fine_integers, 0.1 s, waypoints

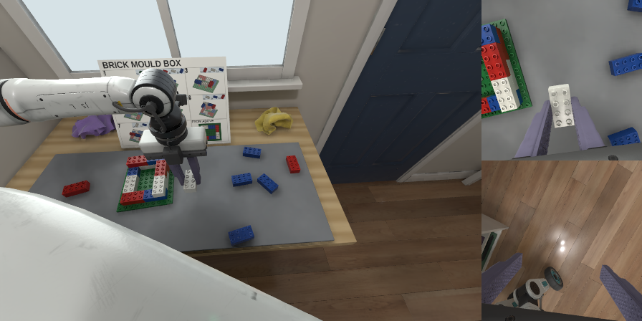R 271 -500 121, 0 0 -100, -71 -71 0, 128. L 347 262 101, 0 -1 -100, 45 -89 1, 30. Base. Head 22 51. Camera 140 29 528, 58 24 -78, 38 -93 0
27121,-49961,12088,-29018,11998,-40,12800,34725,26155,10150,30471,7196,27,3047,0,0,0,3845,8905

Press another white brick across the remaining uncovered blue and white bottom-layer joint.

27121,-49968,12074,-28999,12136,-17,12800,33332,37075,9981,30387,7992,-16,0,-11,3,-1,3673,8862
